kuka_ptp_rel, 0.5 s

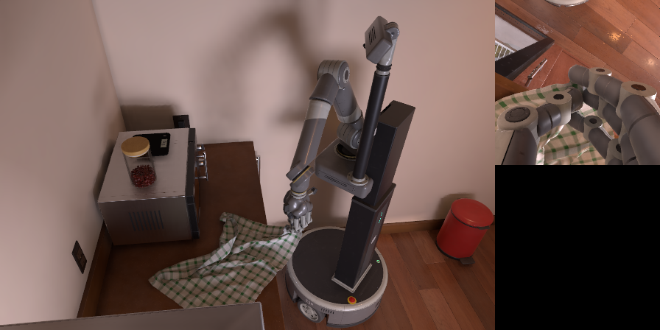R joints -69 24 28 114 -30 53 -73, 36 484 1009, 0 0 -100, -97 26 0, 0, tips 0 -7 175, 30 -1 176, 0 15 181, -30 -2 175. Torso joints 807. Camera -479 1373 2166, 50 -58 -64, -77 -64 -1

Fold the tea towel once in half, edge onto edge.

PTP_REL {A1 1.35, A2 -2.55, A3 0.63, A4 9.23, A5 2.13, A6 -7.76, A7 -5.30}
